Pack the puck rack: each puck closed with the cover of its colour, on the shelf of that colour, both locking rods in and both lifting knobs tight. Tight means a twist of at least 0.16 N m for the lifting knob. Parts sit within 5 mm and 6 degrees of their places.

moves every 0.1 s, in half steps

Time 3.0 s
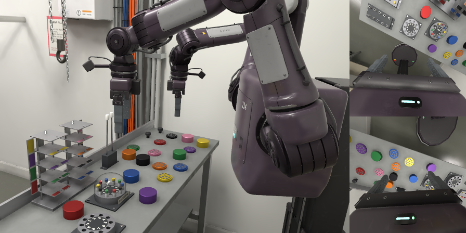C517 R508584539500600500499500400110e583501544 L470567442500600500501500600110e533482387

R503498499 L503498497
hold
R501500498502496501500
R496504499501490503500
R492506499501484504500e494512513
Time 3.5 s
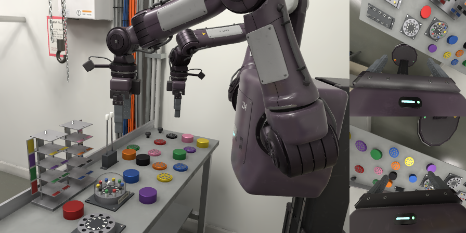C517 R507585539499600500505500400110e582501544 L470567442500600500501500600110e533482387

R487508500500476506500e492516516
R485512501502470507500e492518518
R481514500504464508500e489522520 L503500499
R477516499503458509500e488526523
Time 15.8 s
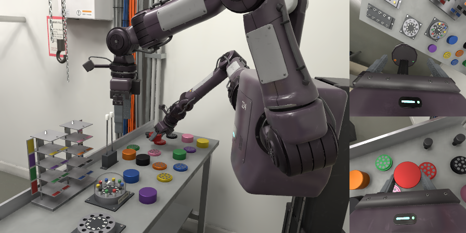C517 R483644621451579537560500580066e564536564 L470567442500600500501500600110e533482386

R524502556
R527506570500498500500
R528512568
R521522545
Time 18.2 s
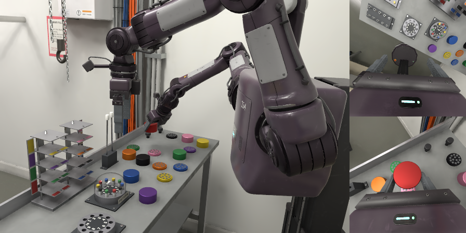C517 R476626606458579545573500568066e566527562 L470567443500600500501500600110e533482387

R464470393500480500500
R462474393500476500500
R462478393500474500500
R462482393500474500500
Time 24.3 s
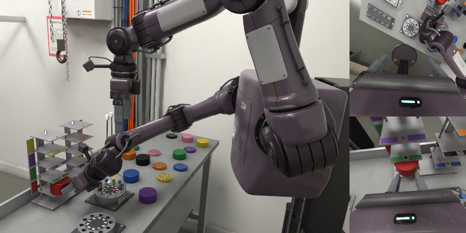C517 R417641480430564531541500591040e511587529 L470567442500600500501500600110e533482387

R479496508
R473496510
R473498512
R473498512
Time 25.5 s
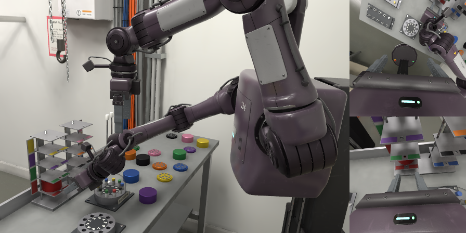C517 R419640480430564530540500592040e512588530 L470567442500600500501500600110e533482387

R577444509501494498500
R559428538499490497500
R555434564499488496500e574532537
R559452576499486496500e581512550
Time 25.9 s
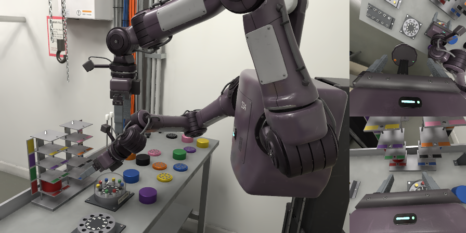C517 R434627487429566524533500594078e526595538 L470567442500600500501500600110e533482387

R563468584499484496500e581472573
R565482584501484496500e584430591
R564494580501484496500e592400591
R562500575499484496500e596382578
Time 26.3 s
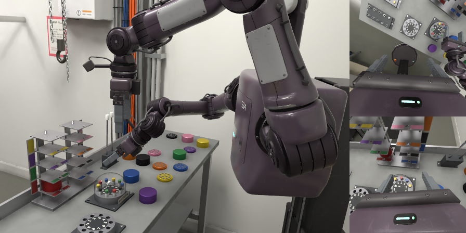C517 R449623508428568514520500598080e546581556 L470567442500600500501500600110e533482387

R559508570499484496500
R555516564499484496500
R550528561499486496500
R548548558499486496500
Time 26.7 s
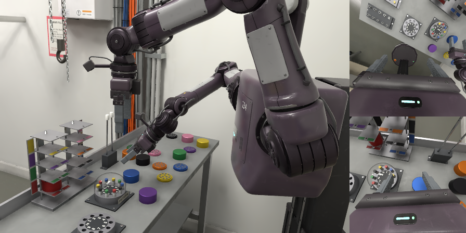C517 R461628522430571506508500600080e560547565 L470567442500600500501500600110e533482387

R546562557501488498500
R538562550500490500500
R529550535500494500500
R516524516
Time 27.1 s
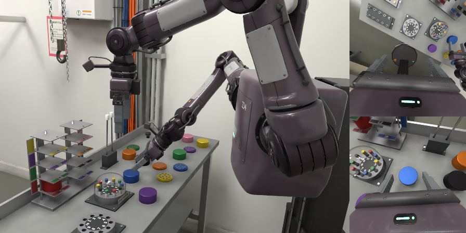C517 R468641532430572501502500600080e560536564 L470567442500600500501500600110e533482387

R506504502
hold
hold
hold
hold
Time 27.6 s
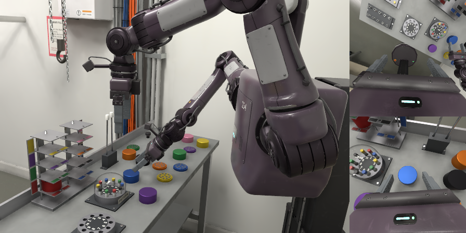C517 R468641532430572502502500600080e560537564 L470567442500600500501500600110e533482387

hold
R503498499
hold
hold
R493526496500498500500
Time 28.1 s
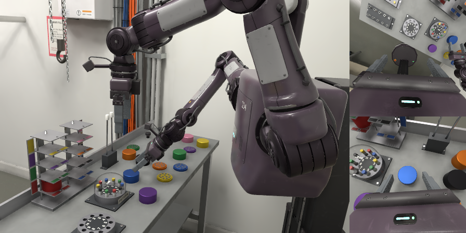C517 R467642532430572502502500600080e560537564 L470567442500600500501500600110e533482387

R485554495
R484564497
R486556498
R495532496
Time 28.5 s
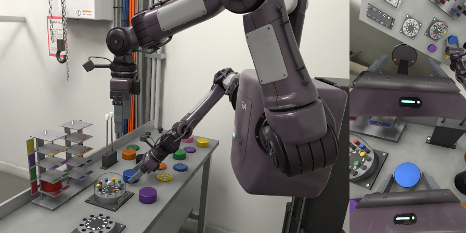C517 R464654531430572501501500600080e560554565 L470567443500600500501500600110e533482387

R501508496
hold
R503498499500500500460
R500498500500500500460
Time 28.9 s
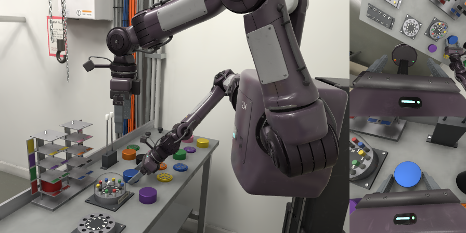C517 R464655531430572501501500600080e561556565 L470567442500600500501500600110e533482387

R500498500500500500460
hold
hold
R503496497500500500460
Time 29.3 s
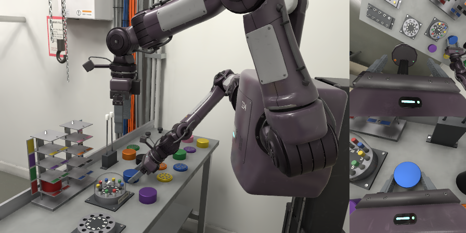C517 R464655531431572501501500600066e561556565 L470567442500600500501500600110e533482387

R503496497500500500490
R503496499500500500490
R503498499500500500490
R501498498
hold
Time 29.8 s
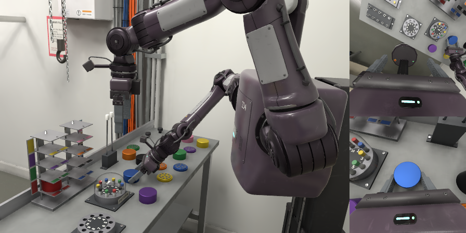C517 R464655531431572501501500600066e561556565 L470567442500600500501500600110e533482387

hold
hold
R503466499
R510438501
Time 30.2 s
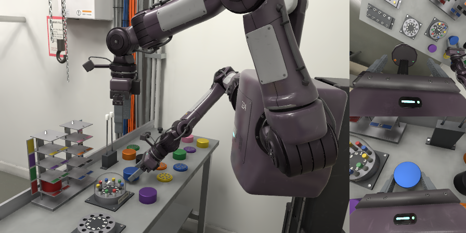C517 R464650531430572501501500600066e560553565 L470567442500600500501500600110e533482387

R542442507502496501500
R574462512500492500500e500392487
R594480516500490500500
R601492519500490500500
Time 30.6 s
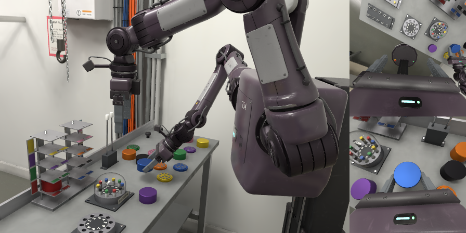C517 R480643534431572497495500600066e560530562 L470567442500600500501500600110e533482387

R603500519500488500500
R601500519499488502500
R601500519499490502500
R603500519502490501500
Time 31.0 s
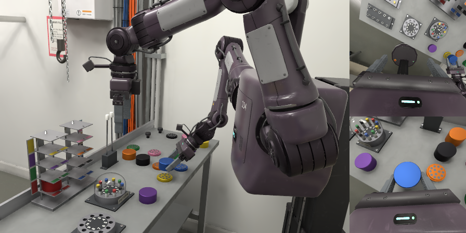C517 R503643539431572491487500599066e558520559 L470567442500600500501500600110e533482387

R604500517500490500500
R600500516500490500500
R587500516500492500500
R568500512500494500500
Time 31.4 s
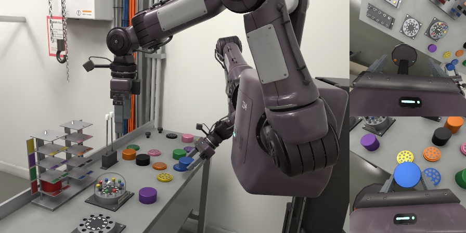C517 R523643543432572487481500598066e557520559 L470567442500600500501500600110e533482387

R539500504500496500500
hold
hold
R501498498
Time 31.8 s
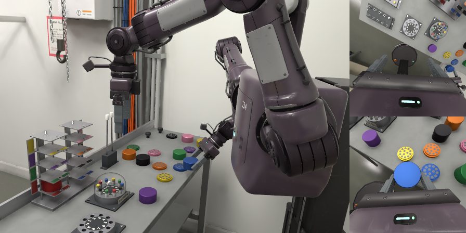C517 R525644544432572486479500598066e557521559 L470567442500600500501500600110e533482387

hold
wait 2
R487500527501500498500
R472504558501500496500
R462506576502500494500
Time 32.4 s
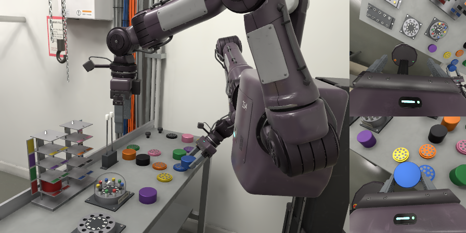C517 R523644548433573486480500598066e557520559 L470567442500600500501500600110e533482387

R462510578502500492500
R474522555
R490534524
R498534506503500499500
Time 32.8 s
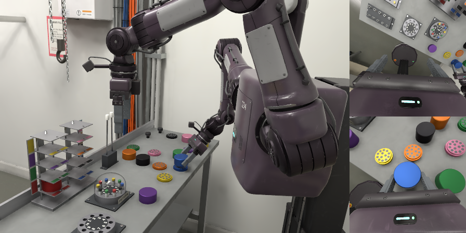C517 R516650562436576486479500598066e558523560 L470567442500600500501500600110e533482387

R502530501
R503528499501500498500
R503528499
R504528499500502494500
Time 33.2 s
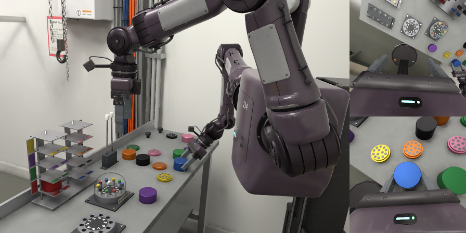C517 R516653563435575486479500598066e559528562 L470567442500600500501500600110e533481387

hold
hold
hold
R503486499501500496500
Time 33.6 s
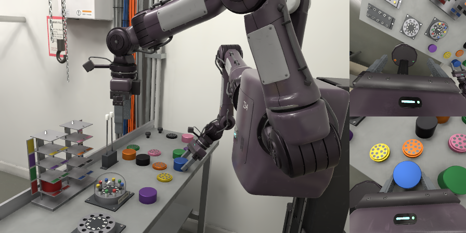C517 R516655563436575486479500598066e559528562 L470567442500600500501500600110e532482387

R501454496
R478428484501506503500
R460426468501512504500
R440448453499516502500
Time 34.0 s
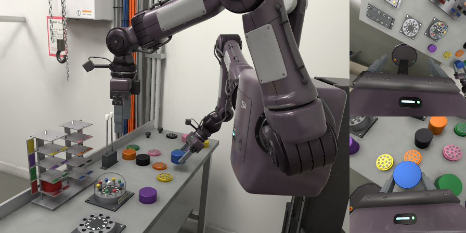C517 R511643560435576490484499599066e557516557 L470567443500600500501500600110e533482387

R425474446500520500500
R415488445500522500500
R415490445500522500500
R418488443500522500500
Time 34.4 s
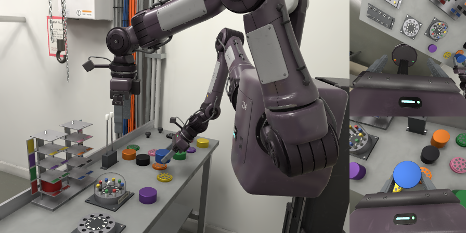C517 R495640549435576499498500600066e557514556 L470567442500600500501500600110e533482387

R418486442500522500500
R416488441499520502500e496554524
R418488443499520502500
R431488454500518500500
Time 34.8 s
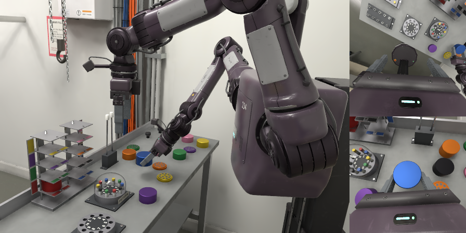C517 R474638535436576511516500599066e557525561 L470567442500600500501500600110e533482387

R444488460500516500500
R451490465500514500500
R455490470502514501500
R455492470502512501500e502676486
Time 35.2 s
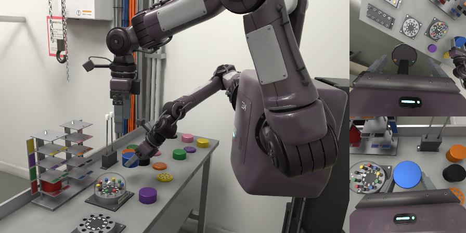C517 R462636528437576518528500596066e560555565 L470567442500600500501500600110e533482387

R454494466500512500500e475650468
R452492461500512500500e453626457
R452492461500512500500
R457492465500512500500
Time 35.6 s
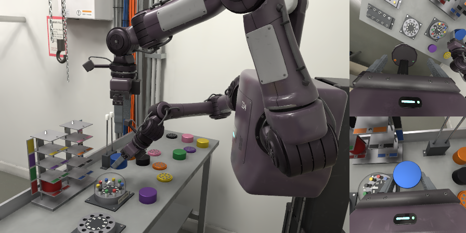C517 R451635521439576524537500593066e551584556 L470567442500600500501500600110e533482387

R476494477
hold
hold
hold
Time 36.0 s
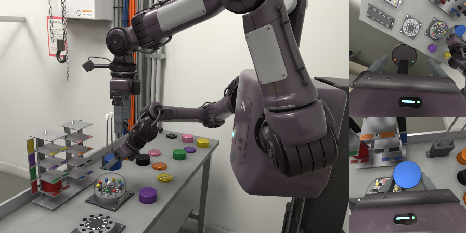C517 R448634518440576526540500592066e547589552 L470567442500600500501500600110e533482387

hold
hold
hold
hold
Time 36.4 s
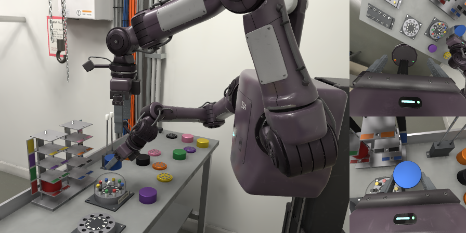C517 R448634518440576526540500592066e547589552 L470567442500600500501500600110e533482387

hold
R483510494
R463524490
R455528489
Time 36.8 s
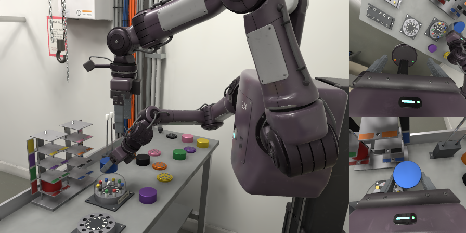C517 R442638517440576526540500592066e545591551 L470567442500600500501500600110e533482387

R459522489
R477512493
R493502496
R486496491
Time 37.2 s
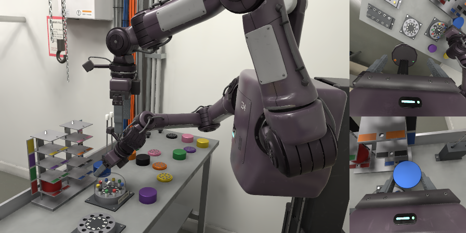C517 R437641516440576526540500592066e541592548 L470567442500600500501500600110e533482387

R470496484
R461496479500502500500
R460496481
R459496489
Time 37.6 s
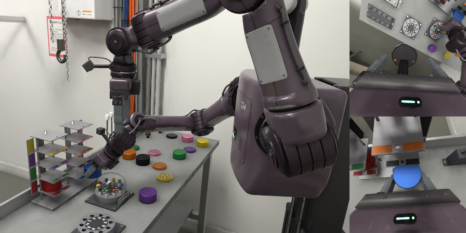C517 R428641512441576526540500591066e534595543 L470567442500600500501500600110e533482387

R460496500
R467500506
R477504507499500502510
R490502505
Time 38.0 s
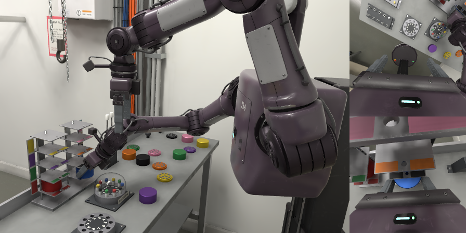C517 R421642513441576526541500591066e529594541 L470567442500600500501500600110e533482387

hold
hold
hold
hold
hold
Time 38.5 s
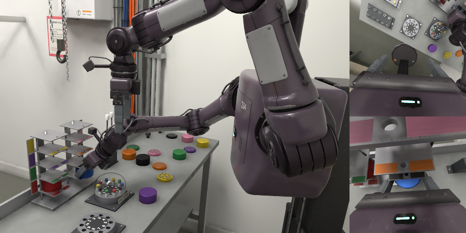C517 R421642514440576526540500591076e529594541 L470567442500600500501500600110e533482387

hold
R501498498
R505496497502500501484
R521490488
R540484481
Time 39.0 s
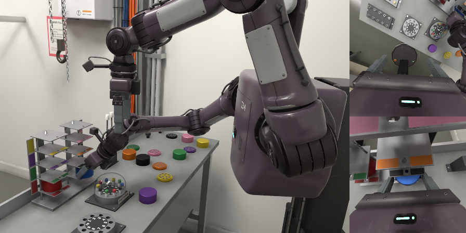C517 R424641512440575527540500591076e530594541 L470567442500600500501500600110e533482387

R545478479
R540480481
R525488489
hold
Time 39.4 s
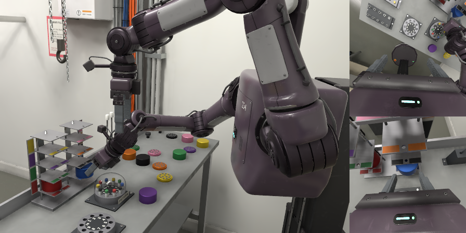C517 R431638510440575527540500591060e534596542 L470567442500600500501500600110e533482387

hold
R501498498500500500466
hold
hold
